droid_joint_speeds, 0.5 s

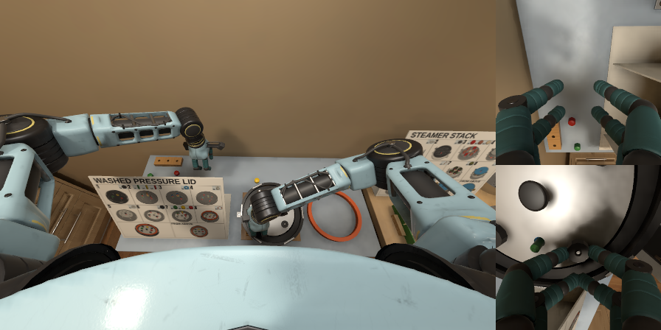R joints 65 24 -116 119 49 -68 -82, 234 -27 86, -2 8 -100, -98 -17 1, 18, tips 17 -17 129, 19 17 130, -19 5 126, -19 -5 126. L joints 81 42 -107 98 79 -69 58, 460 171 156, 0 0 -100, -100 3 0, 34, tips 18 25 131, 19 -25 131, -19 -25 131, -19 25 131. Torso joints 908. Base. Head 0 60. Camera 121 1 730, 49 0 -87, 0 -100 0

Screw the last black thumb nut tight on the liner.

[0.04, 0.02, 0.03, 0.07, 0.04, -0.05, 0.01, 0.72, -0.002, -0.069, 0.029, 0.004, 0.095, 0.055, 0.000, 0.071, 0.040, 0.000, -0.071, 0.040, 0.00, 0.00, 0.00, 0.00, 0.00, 0.00, 0.00, 0.70, 0.000, 0.000, 0.000, 0.000, 0.000, 0.000, 0.000, 0.000, 0.000, 0.000, 0.000, 0.000, 0.000, 0.000, 0.000, 0.000, 0.00, 0.00]
